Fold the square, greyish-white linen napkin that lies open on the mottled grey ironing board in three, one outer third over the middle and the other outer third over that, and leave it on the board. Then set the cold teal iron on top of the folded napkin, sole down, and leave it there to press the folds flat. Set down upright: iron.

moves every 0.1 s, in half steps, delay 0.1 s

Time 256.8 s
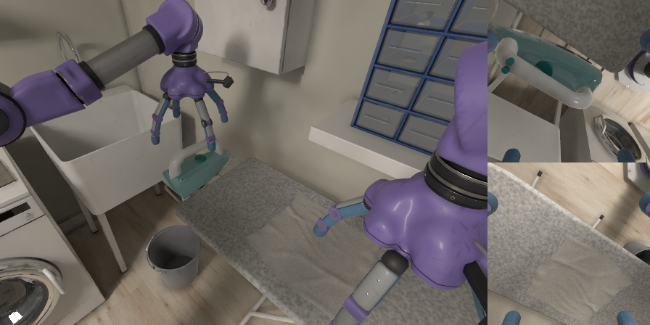C538 R552581290500600500441500581195t500390679i609500679m500609679r391500679 L467591408500600500559500419196t500610679i610500679m500390679r390500679

hold
Ri503500499r497500499
Ri513500494r487500494
Ri523500489r477500489
Ri526500486r474500486
Ri521500486r479500486
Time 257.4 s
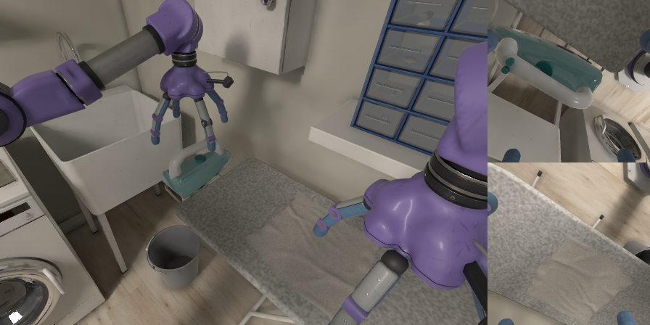C538 R552581290500600500441500581195t500390679i632500669m500609679r368500669 L467591408500600500559500419196t500610679i610500679m500390679r390500679

Ri513500490r487500490
Ri505500496r495500496
Ri505500496r495500496
Rt500501500i504500496m500499500r496500496
